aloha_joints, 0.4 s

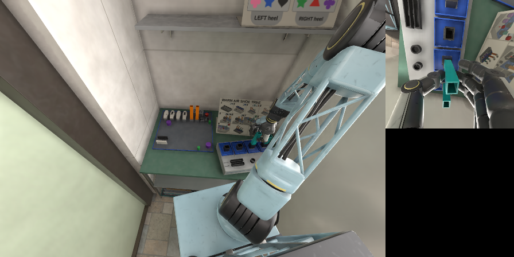R joints 53 29 10 124 -1 25 -39, 457 -362 198, 8 3 -100, 99 -7 8, 17, tips 0 -21 176, 30 28 178, 0 19 179, -30 28 178. Torso joints 604. Base. Camera 15 186 951, 62 -14 -77, -22 -98 0
[0.933, 0.503, 0.181, 2.165, -0.023, 0.441, -0.686, 0.11, 0.000, -0.021, 0.176, 0.030, 0.028, 0.178, 0.000, 0.019, 0.179, -0.030, 0.028, 0.178, 0.604, 0.000, 0.000, 0.000]

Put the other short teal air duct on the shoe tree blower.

[0.930, 0.522, 0.177, 2.168, -0.027, 0.420, -0.686, 0.01, 0.000, -0.012, 0.172, 0.030, 0.028, 0.178, 0.000, 0.005, 0.174, -0.030, 0.028, 0.179, 0.604, 0.000, 0.000, 0.000]
